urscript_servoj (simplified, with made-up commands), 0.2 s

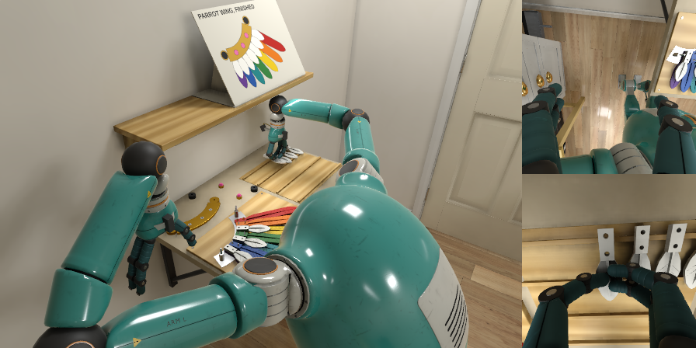R joints 85 94 -48 83 -84 91 -75, 536 -487 37, 3 1 -100, -3 -100 -1, 0, tips 0 -8 130, 12 6 131, -12 6 131. L joints 111 102 -27 130 -44 115 -19, 299 288 235, 0 0 -100, 0 -100 0, 126, tips 0 75 145, 12 -74 147, -12 -74 147. Torso joints 313. Base. Camera -172 605 774, 50 -69 -53, -82 -58 -2
right: servoj([1.4828, 1.6394, -0.8398, 1.4522, -1.4634, 1.5840, -1.3098])
right: rq_move(255)
right: set_thumb([0.000, -0.008, 0.130])
right: set_index([0.012, 0.006, 0.131])
right: set_middle([-0.012, 0.006, 0.131])
left: servoj([1.9389, 1.7879, -0.4701, 2.2669, -0.7659, 2.0024, -0.3304])
left: rq_move(0)
left: set_thumb([0.000, 0.075, 0.145])
left: set_index([0.012, -0.074, 0.147])
left: set_middle([-0.012, -0.074, 0.147])
set_torso([0.313])
set_base([0.000, 0.000, 0.0000])

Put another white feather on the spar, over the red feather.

right: servoj([1.4988, 1.6610, -0.8539, 1.5350, -1.4447, 1.5775, -1.2962])
right: rq_move(254)
right: set_thumb([0.000, -0.003, 0.126])
right: set_index([0.012, 0.001, 0.128])
right: set_middle([-0.012, 0.001, 0.127])
left: servoj([1.9435, 1.7861, -0.4685, 2.2641, -0.7632, 2.0068, -0.3278])
set_torso([0.312])
set_base([0.000, 0.000, -0.0001])
